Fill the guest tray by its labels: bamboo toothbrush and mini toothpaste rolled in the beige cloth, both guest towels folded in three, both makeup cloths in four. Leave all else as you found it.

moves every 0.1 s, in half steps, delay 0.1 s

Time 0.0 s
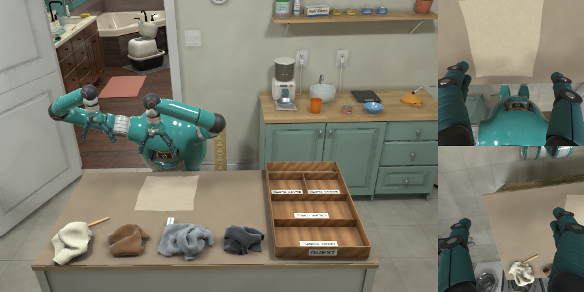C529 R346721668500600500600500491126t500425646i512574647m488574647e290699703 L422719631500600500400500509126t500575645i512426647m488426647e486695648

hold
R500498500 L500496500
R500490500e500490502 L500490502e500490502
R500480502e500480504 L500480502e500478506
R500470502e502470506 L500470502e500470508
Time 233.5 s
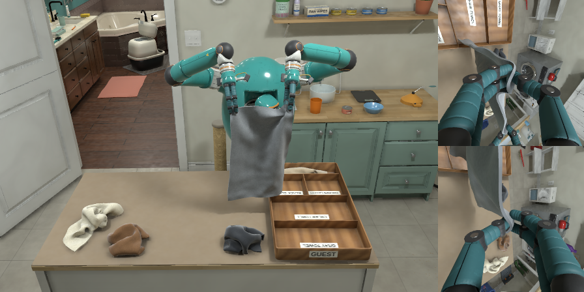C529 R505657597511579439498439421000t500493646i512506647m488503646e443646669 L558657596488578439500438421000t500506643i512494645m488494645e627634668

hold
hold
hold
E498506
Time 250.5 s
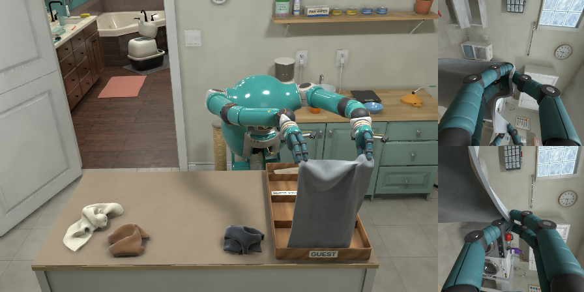C529 R559672527509518402499402482000t500493646i512506647m488503646e504679638 L612672526485517403500402482000t500506643i512494645m488494645e633684654

R502516498 L506514499
R502516498 L504516498
R502516500 L502516500
R502512504 L502512504502500500500
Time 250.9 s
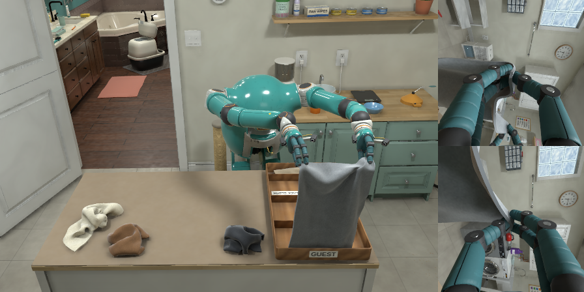C529 R559675527509518402499402482000t500493646i512506647m488503646e504681638 L613675526485517403500402483000t500506643i512494645m488494645e633685654

R501510510502500500500 L501510510
R500508518506500499500 L500508518504500500500
R500510522506500499500 L502510522506500499500e529492515
R501510526508500501500 L501510526508500499500
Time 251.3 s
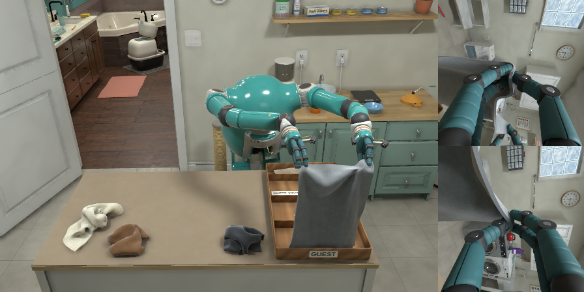C529 R559678529509520402498402480000t500493646i512506647m488503646e501682637 L613678528485519403500402481000t500506643i512494645m488494645e637686655

R499512526510500501500 L501512528510500499500
R501516528510500499500 L501518528512500499500
R501518528512500499500 L501518528512500501500
R501522530514500500500 L501520530514500500500
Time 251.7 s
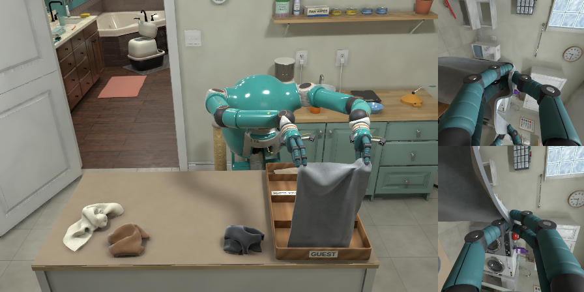C529 R559680535509526404498403474000t500493646i512506647m488503646e496682636 L614681534485526405500403474000t500506643i512494645m488494645e643684659

R501522530516500500500 L501522530516500500500
R501524530516500500500 L499524530516500500500
R501526528516500500500 L499526530516502500500
R499528526518500500500 L501526526518502500500
